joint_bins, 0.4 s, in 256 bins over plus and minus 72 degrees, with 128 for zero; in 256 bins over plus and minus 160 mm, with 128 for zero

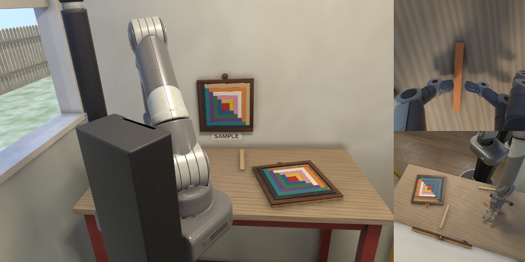R joints -63 33 -6 120 13 21 19, 312 431 886, 4 16 -99, 95 29 9, 21, tips 0 -24 158, 30 123 159, 0 21 160, -30 125 157. Torso joints 805. Base. Camera -383 -481 1573, 66 63 -40, 67 -74 -6

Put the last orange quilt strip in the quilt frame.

129 131 129 128 129 125 128 35 128 128 128 128 128 128 128 128 128 128 128 128 128 128 128 128
